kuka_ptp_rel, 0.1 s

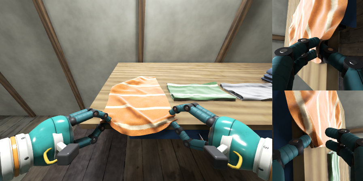R joints 71 59 -122 132 -45 -67 134, 381 -119 853, 79 50 -36, 42 -1 91, 23, tips 0 -20 144, 12 20 146, -12 21 146. L joints -4 33 -28 128 -161 34 -158, 382 98 844, 74 -55 -39, -47 0 -88, 0, tips 0 7 146, 12 -4 147, -12 -6 147. Torso joints 487. Base. Head 0 32. Camera 198 0 1067, 85 0 -53, 0 -100 0

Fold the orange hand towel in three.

R: PTP_REL {A1 0.15, A2 0.17, A3 0.06, A4 0.15, A5 0.14, A6 0.12, A7 -0.05}
R: GRIP(28.1)
R: SET_thumb({thumb_x 0.0, thumb_y -1.6, thumb_z 0.1})
